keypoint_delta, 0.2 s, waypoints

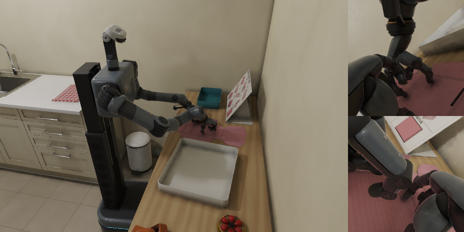R 214 985 1376, 0 100 1, 91 0 42, 42, tips 18 6 120, 27 86 122, 6 44 75, -13 40 67. L 151 954 1444, 36 87 -35, -62 50 61, 28, tips 17 -16 108, 27 -77 109, 6 -44 75, -13 -40 67. Base. Camera 1851, -1 53 85, 100 3 0

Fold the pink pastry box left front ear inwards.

R499516499505501501497501496t501500500i500498500m500500501r500500500 L517502502497503503503499497t501500500i500500500m500500501r500500501 B500500500
